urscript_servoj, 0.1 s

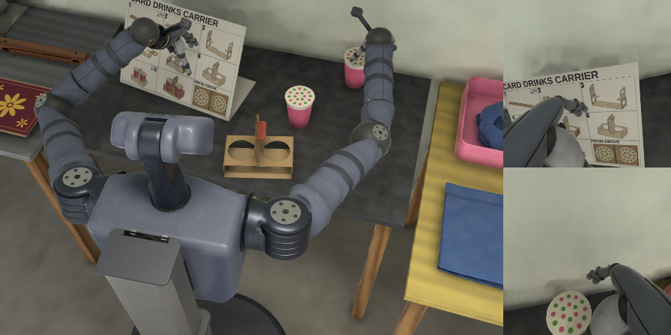R joints 81 31 -62 40 59 -53 55, 819 -343 965, 30 40 -87, 80 -60 0, 96, tips 15 -12 123, 24 106 124, 7 107 125, -10 40 66, -22 39 60. L joints 78 41 -57 99 59 -84 67, 621 149 1035, 6 -34 -94, -98 -17 0, 96, tips 15 12 123, 24 -106 124, 6 -106 125, -10 -40 66, -22 -39 60. Torso joints 620. Base. Camera -484 -321 2104, 57 16 -81, 21 -98 -4
servoj([1.4217, 0.5353, -1.0857, 0.6925, 1.0298, -0.9266, 0.9546]) # right
rq_move(0) # right
set_thumb([0.015, -0.012, 0.123]) # right
set_index([0.024, 0.106, 0.124]) # right
set_middle([0.007, 0.107, 0.125]) # right
set_ring([-0.010, 0.040, 0.066]) # right
set_little([-0.022, 0.039, 0.060]) # right
servoj([1.3633, 0.7086, -0.9896, 1.7360, 1.0315, -1.4580, 1.1691]) # left
rq_move(0) # left
set_thumb([0.015, 0.012, 0.123]) # left
set_index([0.024, -0.106, 0.124]) # left
set_middle([0.006, -0.106, 0.125]) # left
set_ring([-0.010, -0.040, 0.066]) # left
set_little([-0.022, -0.039, 0.060]) # left
set_torso([0.620])
set_base([0.000, 0.000, 0.0000])

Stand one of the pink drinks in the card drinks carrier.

servoj([1.3939, 0.4903, -1.0804, 0.6227, 1.0226, -0.8727, 0.9349]) # right
set_index([0.024, 0.105, 0.124]) # right
set_middle([0.006, 0.107, 0.125]) # right
set_little([-0.021, 0.040, 0.059]) # right
servoj([1.3630, 0.7079, -0.9900, 1.7336, 1.0315, -1.4570, 1.1678]) # left
set_thumb([0.016, 0.012, 0.123]) # left
set_index([0.025, -0.106, 0.124]) # left
set_middle([0.006, -0.107, 0.125]) # left
set_ring([-0.010, -0.040, 0.065]) # left
set_little([-0.021, -0.039, 0.060]) # left
set_base([0.000, 0.000, 0.0004])
